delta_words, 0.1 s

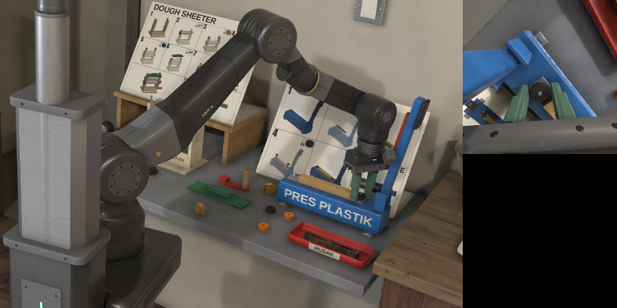R 409 783 1589, 0 100 0, -91 0 -42, 32. Base. Camera 866, 4 40 91, 100 -10 0

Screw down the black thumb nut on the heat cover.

R right 0 ccw 16 B500500500
